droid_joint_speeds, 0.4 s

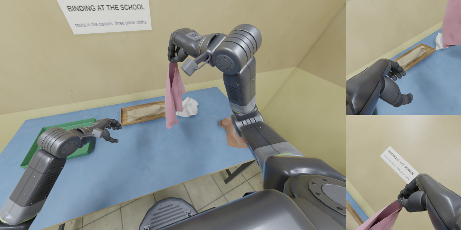R joints 59 28 -19 130 35 -89 22, 481 -139 501, 65 16 -74, 66 34 66, 0, tips 15 43 124, 21 51 126, 3 52 126, -13 47 121, -27 49 110. L joints 23 37 -23 124 40 -73 35, 446 141 202, 10 -33 -94, -96 21 -17, 50, tips 15 -14 125, 21 -79 125, 4 -79 125, -12 -80 122, -28 -82 109. Torso joints 371. Base. Camera 70 -22 664, 66 -19 -73, -27 -96 0

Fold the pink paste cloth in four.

[0.00, 0.00, 0.00, 0.00, 0.00, 0.00, 0.00, 1.00, 0.000, 0.000, 0.000, 0.000, 0.000, 0.000, 0.000, 0.000, 0.000, 0.000, 0.000, 0.000, 0.000, 0.000, 0.000, 0.00, 0.00, 0.00, 0.00, 0.00, 0.00, 0.00, 0.47, 0.000, 0.000, 0.000, 0.000, 0.000, 0.000, 0.000, 0.000, 0.000, 0.000, 0.000, 0.000, 0.000, 0.000, 0.000, 0.000, 0.000, 0.000, 0.000]
